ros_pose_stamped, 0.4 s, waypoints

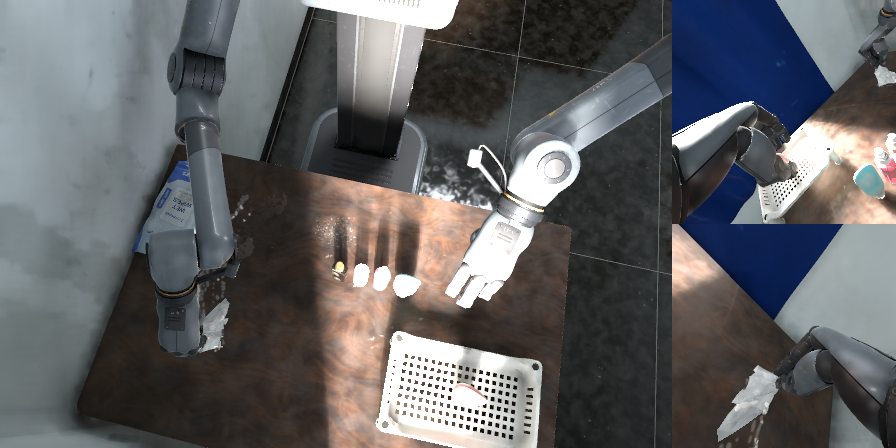R 712 -184 89, -1 -5 -100, 99 14 -2, 0, tips 14 39 124, 24 50 125, 6 49 125, -13 48 121. L 542 244 251, 26 -6 -96, -93 25 -26, 30, tips 17 -23 123, 26 -70 124, 6 -70 125, -13 -40 66. Camera 762 92 1019, -33 -8 -94, -23 97 0
right_pose: {position: {x: 0.7125, y: -0.1842, z: 0.0889}, orientation: {x: 0.657, y: 0.754, z: -0.020, w: 0.012}}
right_gripper: {position: 0.0000}
right_thumb: {thumb_x: 0.0135, thumb_y: 0.0389, thumb_z: 0.1239}
right_index: {index_x: 0.0237, index_y: 0.0497, index_z: 0.1247}
right_middle: {middle_x: 0.0056, middle_y: 0.0487, middle_z: 0.1253}
right_ring: {ring_x: -0.0126, ring_y: 0.0479, ring_z: 0.1207}
left_pose: {position: {x: 0.5421, y: 0.2436, z: 0.2507}, orientation: {x: -0.605, y: 0.785, z: -0.104, w: 0.083}}
left_gripper: {position: 0.0302}
left_thumb: {thumb_x: 0.0165, thumb_y: -0.0235, thumb_z: 0.1234}
left_index: {index_x: 0.0256, index_y: -0.0701, index_z: 0.1242}
left_middle: {middle_x: 0.0056, middle_y: -0.0702, middle_z: 0.1245}
left_ring: {ring_x: -0.0131, ring_y: -0.0403, ring_z: 0.0664}

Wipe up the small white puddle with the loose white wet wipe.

right_pose: {position: {x: 0.7215, y: -0.1966, z: 0.1409}, orientation: {x: 0.654, y: 0.755, z: 0.021, w: 0.046}}
right_thumb: {thumb_x: 0.0174, thumb_y: 0.0472, thumb_z: 0.1217}
right_index: {index_x: 0.0238, index_y: 0.0446, index_z: 0.1230}
right_middle: {middle_x: 0.0056, middle_y: 0.0455, middle_z: 0.1237}
right_ring: {ring_x: -0.0130, ring_y: 0.0478, ring_z: 0.1207}
left_pose: {position: {x: 0.5421, y: 0.2433, z: 0.2502}, orientation: {x: -0.605, y: 0.785, z: -0.106, w: 0.082}}
left_gripper: {position: 0.0307}
left_thumb: {thumb_x: 0.0165, thumb_y: -0.0236, thumb_z: 0.1234}
left_index: {index_x: 0.0256, index_y: -0.0692, index_z: 0.1244}
left_middle: {middle_x: 0.0056, middle_y: -0.0704, middle_z: 0.1243}
left_ring: {ring_x: -0.0131, ring_y: -0.0403, ring_z: 0.0663}
